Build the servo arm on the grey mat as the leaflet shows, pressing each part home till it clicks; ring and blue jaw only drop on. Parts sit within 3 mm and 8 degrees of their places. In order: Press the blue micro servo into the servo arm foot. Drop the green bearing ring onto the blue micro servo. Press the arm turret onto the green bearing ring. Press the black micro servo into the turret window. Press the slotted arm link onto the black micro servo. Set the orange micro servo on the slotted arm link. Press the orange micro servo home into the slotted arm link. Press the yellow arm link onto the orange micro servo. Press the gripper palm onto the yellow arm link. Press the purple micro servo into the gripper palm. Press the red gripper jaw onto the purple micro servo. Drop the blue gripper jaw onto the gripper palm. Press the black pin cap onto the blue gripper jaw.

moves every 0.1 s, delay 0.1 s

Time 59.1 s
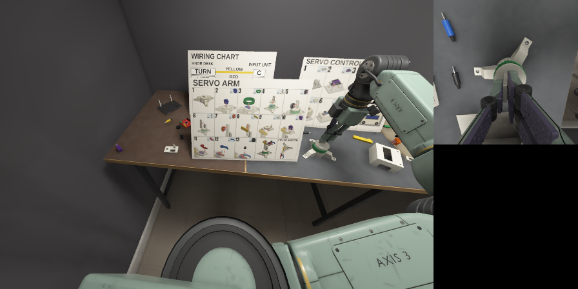C548 R606600349500600501488501401005e589556262

R500512500
R500513500
R500501501
hold
R500501500
hold
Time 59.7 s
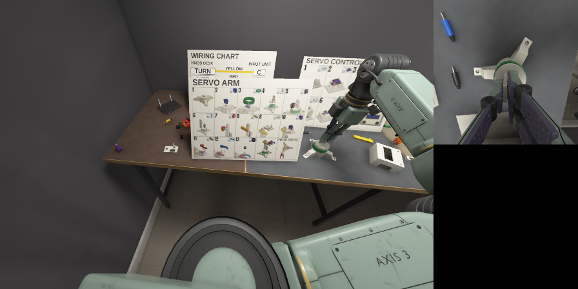C548 R606600349500600500488500401005e589556262

hold
hold
R500500500
R500499500
R500498500
hold
hold
R500500500
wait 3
R500500500500500500512
hold
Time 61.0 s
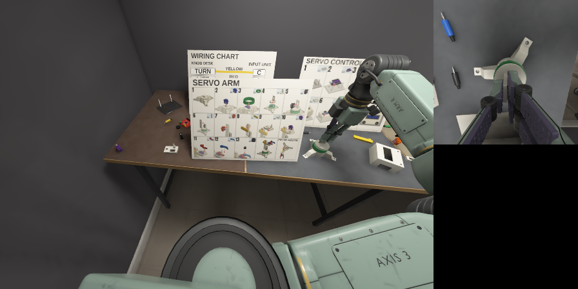C548 R606600349500600500488500401005e589556262

hold
hold
hold
hold
R500499500
R500495500
